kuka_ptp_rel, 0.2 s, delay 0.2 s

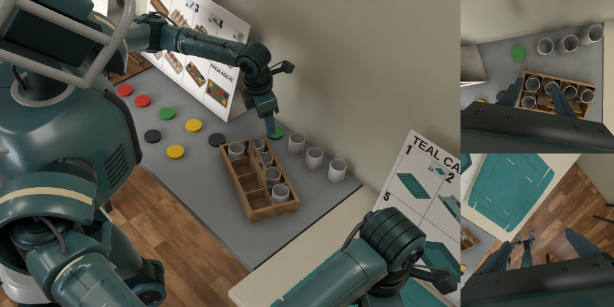R joints 95 55 -75 84 -89 108 -150, 500 -344 343, 0 0 -100, 0 -100 0, 110. L joints 35 56 -40 111 56 -93 53, 447 313 130, 19 4 -98, 24 -97 0, 58. Torso joints 441. Base. Camera 269 -727 1124, 6 68 -73, 100 -8 1

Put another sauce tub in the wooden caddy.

R: PTP_REL {A1 0.02, A2 0.00, A3 0.01, A4 0.05, A5 0.01, A6 0.02, A7 0.05}
L: PTP_REL {A1 2.48, A2 -3.87, A3 -1.21, A4 -8.65, A5 -1.80, A6 2.28, A7 -4.35}
L: GRIP(58.2)
